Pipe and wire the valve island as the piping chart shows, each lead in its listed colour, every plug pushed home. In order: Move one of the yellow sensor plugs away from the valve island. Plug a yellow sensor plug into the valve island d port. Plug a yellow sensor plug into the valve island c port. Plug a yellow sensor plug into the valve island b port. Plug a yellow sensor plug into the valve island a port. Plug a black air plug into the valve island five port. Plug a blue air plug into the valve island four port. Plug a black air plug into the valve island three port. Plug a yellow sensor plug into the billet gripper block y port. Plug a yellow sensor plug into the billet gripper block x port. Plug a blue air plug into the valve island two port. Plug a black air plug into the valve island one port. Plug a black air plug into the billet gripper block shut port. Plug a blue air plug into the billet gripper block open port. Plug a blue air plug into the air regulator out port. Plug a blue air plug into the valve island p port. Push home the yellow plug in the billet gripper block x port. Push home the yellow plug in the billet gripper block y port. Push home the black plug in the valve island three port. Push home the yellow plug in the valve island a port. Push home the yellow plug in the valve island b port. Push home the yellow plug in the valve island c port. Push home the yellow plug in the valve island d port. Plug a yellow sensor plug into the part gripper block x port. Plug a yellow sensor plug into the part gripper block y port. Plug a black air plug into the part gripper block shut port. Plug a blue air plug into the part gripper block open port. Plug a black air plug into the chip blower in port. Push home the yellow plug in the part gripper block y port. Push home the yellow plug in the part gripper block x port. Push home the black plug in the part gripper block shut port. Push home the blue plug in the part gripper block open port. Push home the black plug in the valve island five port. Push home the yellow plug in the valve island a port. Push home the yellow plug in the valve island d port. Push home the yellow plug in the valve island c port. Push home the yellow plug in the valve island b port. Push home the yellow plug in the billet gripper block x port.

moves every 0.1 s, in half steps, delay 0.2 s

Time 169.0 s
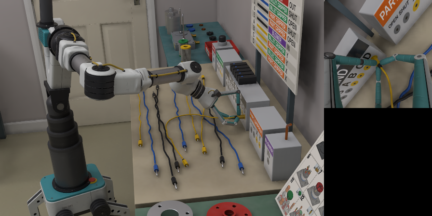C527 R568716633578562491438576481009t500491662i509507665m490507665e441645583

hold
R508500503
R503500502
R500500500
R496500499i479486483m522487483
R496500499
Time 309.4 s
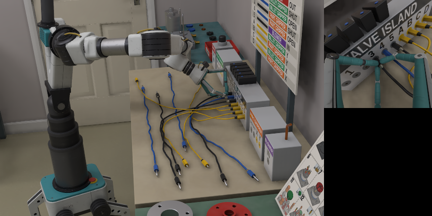C527 R564714686579554472439567458008t500494665i512505667m488505667e486631627

R464480507t500500498i502502500m499502500
R448464509t500500499i500501499m500501499e492484487
R432446508t500495501i501501500m499501500e487478484
R429440505t500489502i505504500m494504500e485472483
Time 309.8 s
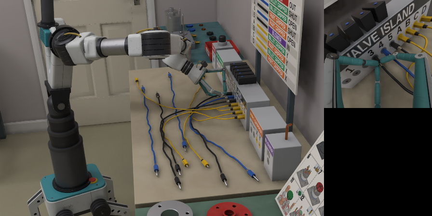C527 R562713686579554472439567458010t500495664i513506668m487506668e486630626

R437444504t500488503m495504500
R457460503t500491503i503503500m497503500
hold
hold
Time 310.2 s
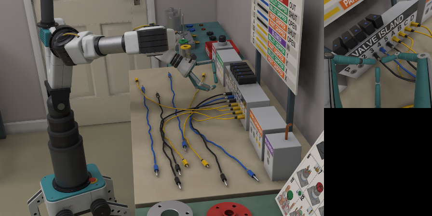C527 R551704687579554472439567458023t500484666i517509668m483509668e484626624

R496496502
hold
hold
R496498507502496501500t500498500i501500500m499501500
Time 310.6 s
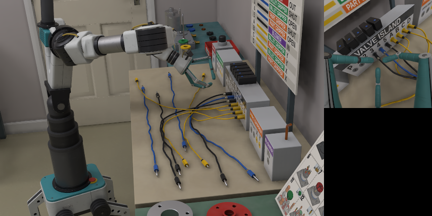C527 R548702687579554472439567458027t500481668i517510668m482510668e483625624

R493500514501492503500
R488502525504484505500
R483504537504476508500
R478506548508468510500
